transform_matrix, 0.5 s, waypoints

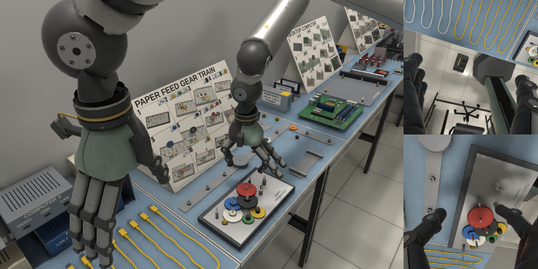R 467 -73 895, -2 0 -100, -99 -11 2, 70, tips 0 -45 145, 23 101 131, 0 43 146, -23 100 132. L 474 341 1120, 0 0 -100, 0 -100 0, 126, tips 0 76 145, 23 -74 147, 0 -74 147, -23 -74 147. Base. Camera 233 533 1426, 44 -71 -55, -87 -49 -5
right matrix: 0.106 -0.994 -0.023 0.467 -0.994 -0.106 0.002 -0.073 -0.004 0.023 -1.000 0.895; gripper: 0.070; thumb: 0.000 -0.045 0.145; index: 0.023 0.101 0.131; middle: 0.000 0.043 0.146; ring: -0.023 0.100 0.132
left matrix: 1.000 0.000 -0.002 0.474 0.000 -1.000 -0.002 0.341 -0.002 0.002 -1.000 1.120; gripper: 0.126; thumb: 0.000 0.076 0.145; index: 0.023 -0.074 0.147; middle: 0.000 -0.074 0.147; ring: -0.023 -0.074 0.147
base: 0.000 0.000 0.000

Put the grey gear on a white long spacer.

right matrix: 0.371 -0.928 -0.021 0.523 -0.929 -0.371 -0.003 -0.169 -0.005 0.020 -1.000 0.877; gripper: 0.071; index: 0.023 0.103 0.129; ring: -0.023 0.102 0.129
left matrix: 1.000 0.000 -0.002 0.474 0.000 -1.000 -0.001 0.341 -0.002 0.001 -1.000 1.120
